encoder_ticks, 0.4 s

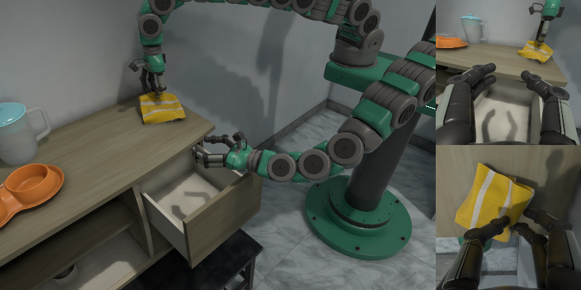R joints 20 25 5 2 -1 31 60, 755 -584 860, 7 -1 -100, -1 -100 1, 8, tips 0 -5 144, 12 32 146, -12 7 147. L joints -15 28 0 12 -73 -22 136, 825 -279 842, 26 -96 -6, -96 -26 0, 42, tips 0 30 146, 12 -29 147, -12 -29 146. Camera 1279 233 1407, -55 -55 -64, -70 72 -2
2279,2330,2109,2073,2033,2401,2726,8,0,-5,144,12,32,146,-12,7,147,1878,2370,2053,2179,1222,1799,3599,42,0,30,146,12,-29,147,-12,-29,146

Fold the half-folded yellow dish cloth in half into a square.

2279,2330,2109,2072,2034,2402,2726,0,0,3,140,12,32,146,-12,-5,143,1818,2395,2071,2147,1248,1801,3632,42,0,31,146,12,-29,147,-12,-29,146
